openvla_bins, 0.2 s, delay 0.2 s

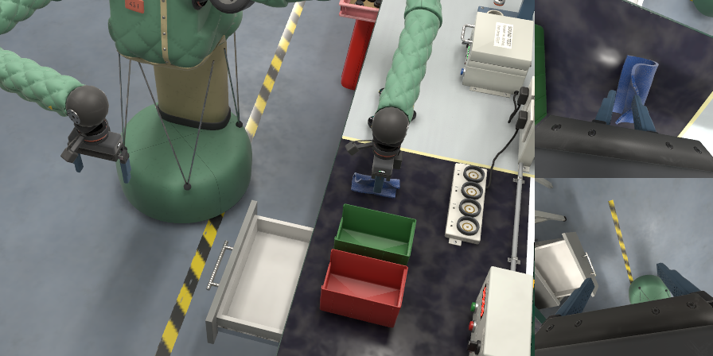R -385 -15 1667, -2 66 75, -96 -21 17, 110. L 288 12 1845, -2 66 75, 20 -74 65, 30. Camera 2172, 1 -66 -75

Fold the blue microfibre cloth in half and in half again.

128 128 128 128 128 128 255 128 127 128 128 111 109 69
